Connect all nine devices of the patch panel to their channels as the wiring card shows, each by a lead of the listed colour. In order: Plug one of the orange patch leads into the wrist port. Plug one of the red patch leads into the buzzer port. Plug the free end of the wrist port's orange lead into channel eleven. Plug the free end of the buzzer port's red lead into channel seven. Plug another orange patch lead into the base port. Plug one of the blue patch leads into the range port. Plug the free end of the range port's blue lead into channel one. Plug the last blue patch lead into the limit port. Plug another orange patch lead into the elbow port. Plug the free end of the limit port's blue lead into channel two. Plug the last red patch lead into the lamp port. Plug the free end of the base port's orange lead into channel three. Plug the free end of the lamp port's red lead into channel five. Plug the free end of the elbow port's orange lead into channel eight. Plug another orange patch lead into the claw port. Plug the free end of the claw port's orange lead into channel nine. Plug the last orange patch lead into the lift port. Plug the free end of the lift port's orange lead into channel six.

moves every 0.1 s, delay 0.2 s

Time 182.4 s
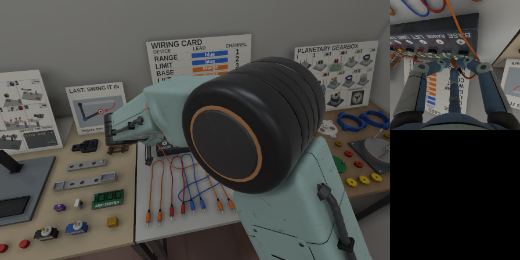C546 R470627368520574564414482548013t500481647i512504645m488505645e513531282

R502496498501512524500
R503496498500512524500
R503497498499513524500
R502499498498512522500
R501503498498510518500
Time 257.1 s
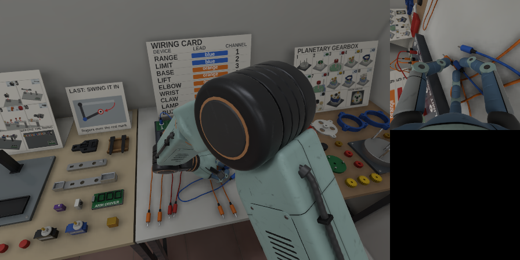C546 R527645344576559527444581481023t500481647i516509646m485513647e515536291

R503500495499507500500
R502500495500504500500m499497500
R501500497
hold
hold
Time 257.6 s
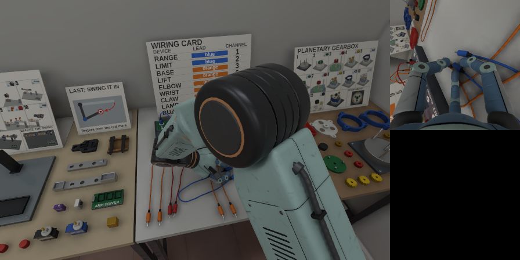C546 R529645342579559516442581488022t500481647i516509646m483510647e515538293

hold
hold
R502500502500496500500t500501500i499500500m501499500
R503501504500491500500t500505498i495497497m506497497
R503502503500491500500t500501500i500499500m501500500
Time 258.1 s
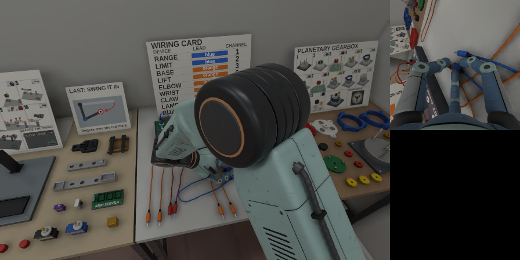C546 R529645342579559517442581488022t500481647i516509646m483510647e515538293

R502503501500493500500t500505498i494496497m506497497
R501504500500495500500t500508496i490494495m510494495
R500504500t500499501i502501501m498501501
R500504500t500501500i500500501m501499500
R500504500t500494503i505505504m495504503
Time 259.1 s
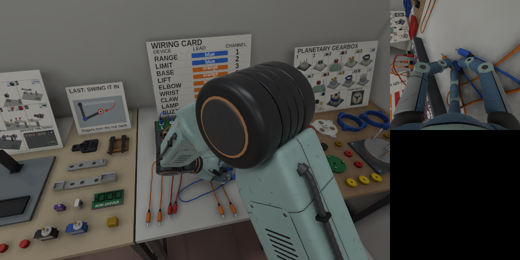C546 R530647343576559527444581480016t500483646i514507646m486506646e516537292

hold
Rm496506502
Ri503506502m496507502
Ri501501500m509496499
Ri498500500m517492490
Ri483491490m517492490
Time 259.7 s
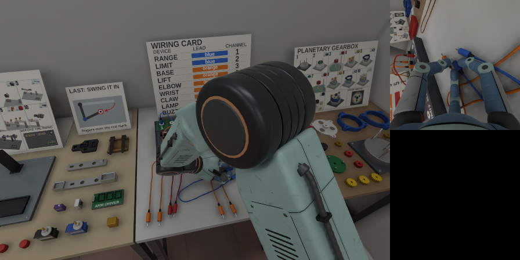C546 R530647343576559527444581480017t500483647i514507646m486507646e516537292

R501502500m518493489
Rm518496488
Rm521500488
Ri483495491m520502489
hold
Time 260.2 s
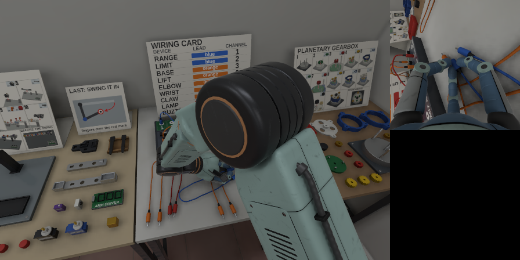C546 R530648343576559527444581480011t500483647i514504645m492498642e516537292

hold
Rm519502489
hold
hold
R500499500
R500497500
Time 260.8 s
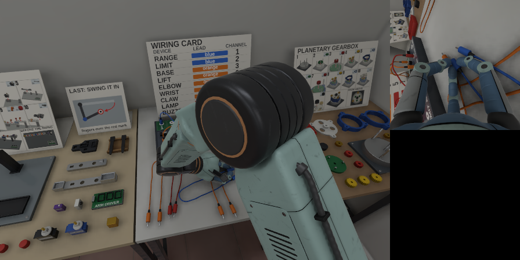C546 R530648343576559527444581480011t500483646i515503646m493498642e516537292

R500495500
R500494500
R500494500
R500494500
hold
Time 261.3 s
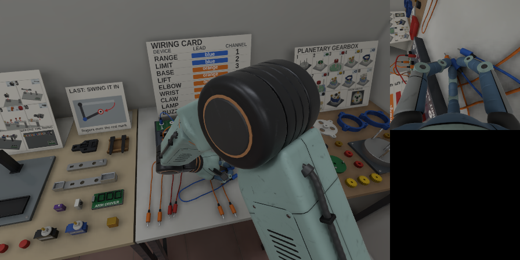C546 R530646343576559527444581480011t500483646i515503646m493498642e516536291

R500499500
hold
hold
R499495501503502501500
R498490503505503504500
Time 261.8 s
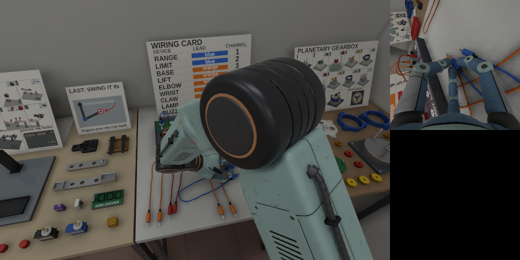C546 R530644343576559527444581480011t500483646i515503646m493498642e517535290

R497489506509505509500
R496491508513508512500
R495492509516510514500
R494493511517511516500
R494493511517512517500
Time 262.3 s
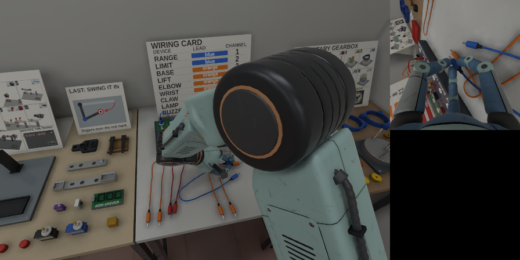C546 R528640346570565529432573500011t500483646i515503646m493498642e520531287

R494493511516512517500
R494493511516512517500
R494494512516513518500
R494494512515513518500
R494493512514514519500
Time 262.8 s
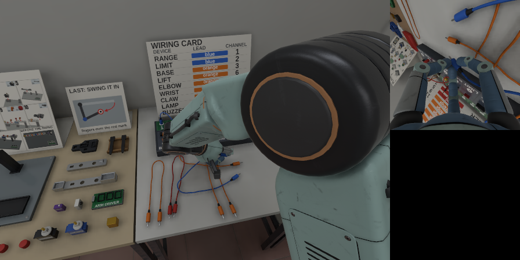C546 R524636353556574537418543537011t500483646i515503646m493498642e526526283

R494493511513514519500
R494493512513514518500
R493493512513514519500
R493494512512514519500
R494493512511515519500
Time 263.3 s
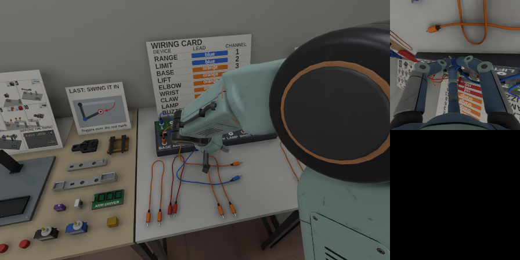C546 R520633360540580545425501566011t500483646i515503646m493498642e531522279

R494493512510515519500
R493493512510515520500
R493493512509515520500
R493494512508515520500
R493494513508515521500
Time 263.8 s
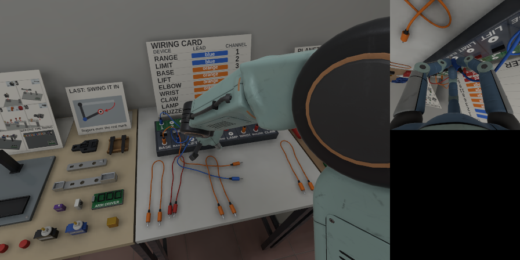C546 R516629367524582552454462580011t500483646i515503646m493498642e534520277

R494494513507515521500
R494495512506514520500
R495500510505511517500
R496507507503508512500
R497512504502505507500
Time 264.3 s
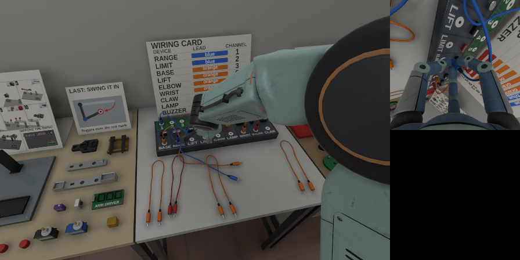C546 R512626374508581559496442581011t500483646i515503646m493498642e537520277

R499513502
R500508500
R500503500
hold
hold
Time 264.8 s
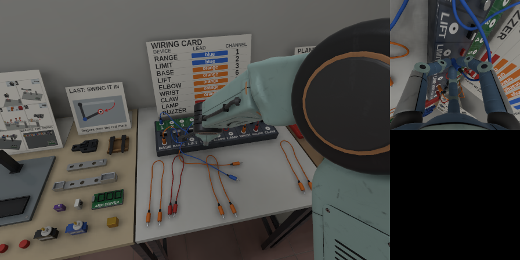C546 R511632375505580560506440580011t500483646i515503646m493498642e536521280

hold
R501503501502500502500
R501506501504500503500
R500506500
R499504500
R500503500
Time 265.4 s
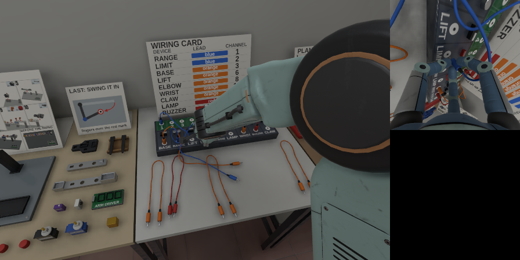C546 R512633375503578563507437578011t500483646i515503646m493498642e536522280

R501503500
R500503500
R500503500
R500503500
hold
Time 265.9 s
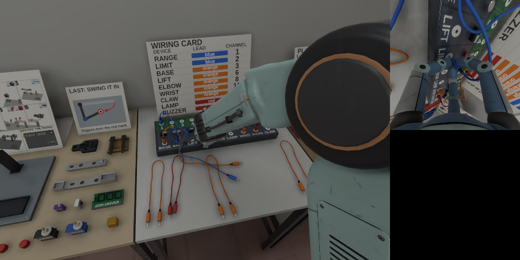C546 R511635376503578563508437577011t500483646i515503646m493499642e535522281

hold
R500503500500500501500
R500505500
R500506500501500501500
R500507500
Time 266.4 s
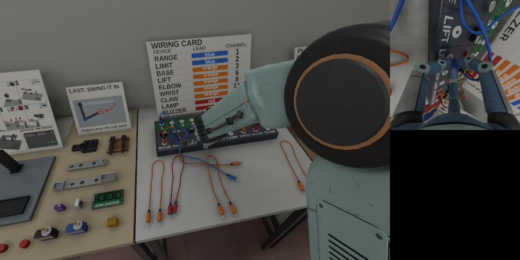C546 R511636376502578563508437577011t500483646i516504646m494500642e535523282

hold
R500504500
hold
hold
R500502500t500496501i501505501m495507503
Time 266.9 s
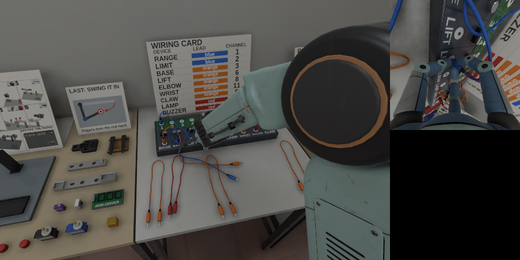C546 R511637376502577564509436577010t500483646i517503646m494501641e535523283

R500500500t500495500i503507501m484512506
Rt500494501i503507501m482514507
Rt500494501i501507500m484511505
Ri500503500m497502501
Ri499500500m503497499
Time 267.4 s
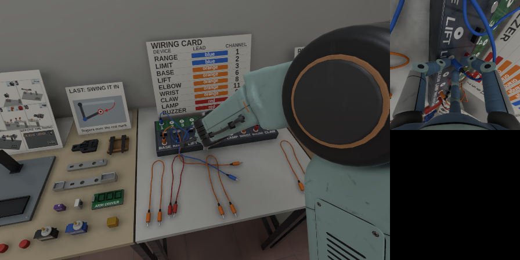C546 R512637375502577564509436577026t500481646i519510647m481512647e535523282

R500501500t500495502
Rt500494502
hold
R500500500
R498495500
R496491501t500494503
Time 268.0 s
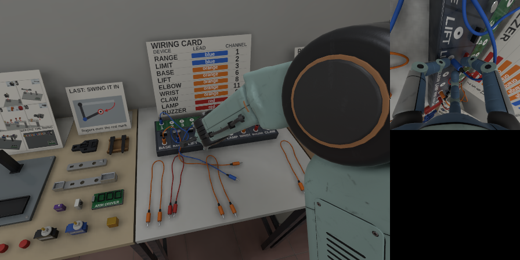C546 R512637376502577564509436577025t500481646i518511647m481511647e535523282

R497491501t500498501
R499494501t500503500
Rt500504499
Rt500504499
hold
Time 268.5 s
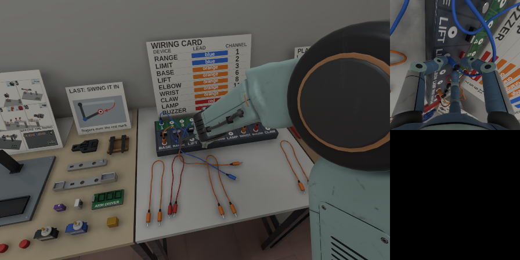C546 R510633376502577564508436577028t500476648i518510647m481511647e536522281

hold
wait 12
Rt500503500i489494498m511494498
Ri483490491m517490491
Ri483490491m517490491
Rt500502499i484491489m516491489
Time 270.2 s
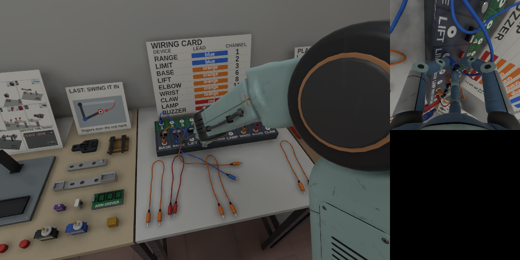C546 R510633376502577564509436577023t500480647i516510647m483510647e536522281

Rt500504499i484492489m516492489
Rt500506498i484493489m517493489
Rt500508497i484494489m516494489
Rt500511496
Rt500512495
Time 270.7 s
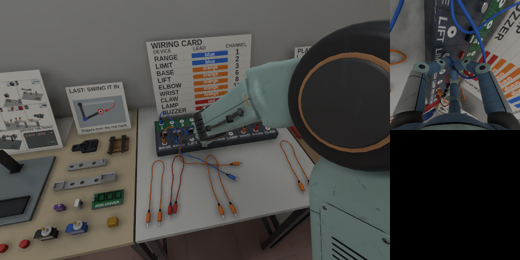C546 R510633376502577564509436577009t500480648i508502642m492503642e536522281

Rt500514494
hold
hold
R500502502
R500505504
R500508504
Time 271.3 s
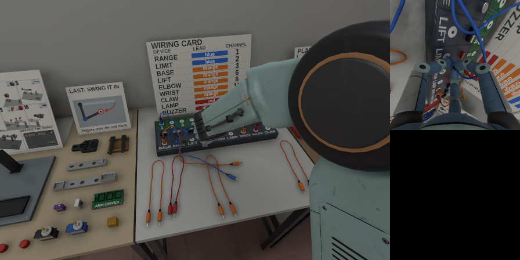C546 R510633376502577563509437577008t500482647i508503643m492504643e536522281

R500510504t500499500
R500510504
R500511504t500497503i484490489m515490489
Ri484492489
R500506503t500501502
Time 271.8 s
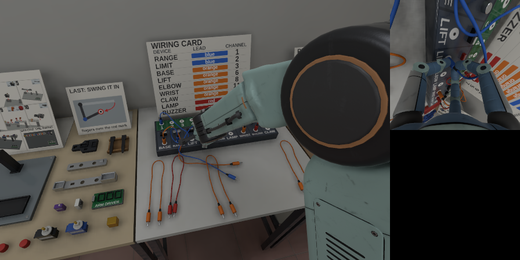C546 R510636377502577564509436577008t500482646i508504642m492505642e535523283

R500503502t500505500m515492490
R500500501
R500500501
hold
hold
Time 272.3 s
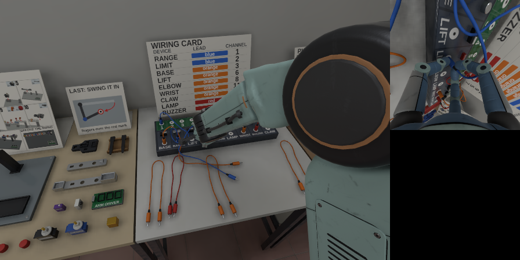C546 R511635376502577563509437577010t500480649i508504642m492504642e535523282

Rt500499497i512508505m488508505
Ri514510506m486509506
Rt500499496i516511506m484510506
Ri510507503m493504503
R500496499i505503501m501500500
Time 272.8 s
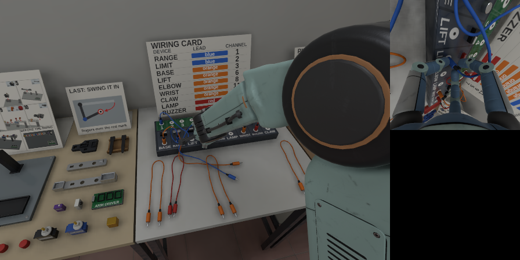C546 R511635376502577563509437577024t500479647i517510646m483510646e535523282

R500491497
R500485493499500499500t500500502i500499500m503498499
R500480488499500498500i499499499
R501482481497501495500i498498499
R501488474494501490500i498499499
